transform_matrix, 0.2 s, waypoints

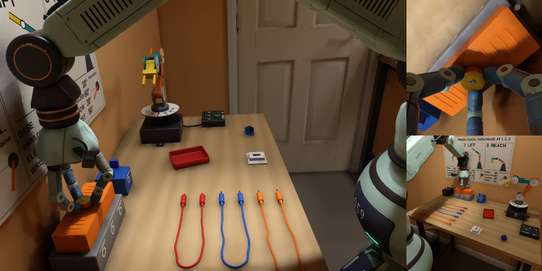R 609 56 103, 0 0 -100, 98 22 0, 22, tips 0 -21 146, 16 10 145, -15 10 145. Base. Camera 371 509 433, 3 -90 -43, -100 0 -6
matrix: -0.217 0.976 0.001 0.609 0.976 0.217 0.003 0.056 0.003 0.001 -1.000 0.103; gripper: 0.022; thumb: 0.000 -0.021 0.146; index: 0.016 0.010 0.145; middle: -0.015 0.010 0.145
base: 0.000 0.000 0.000

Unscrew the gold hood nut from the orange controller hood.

matrix: -0.276 0.961 0.000 0.609 0.961 0.276 0.003 0.056 0.003 0.001 -1.000 0.103; gripper: 0.007; thumb: 0.000 -0.014 0.143; index: 0.012 0.006 0.143; middle: -0.010 0.006 0.143
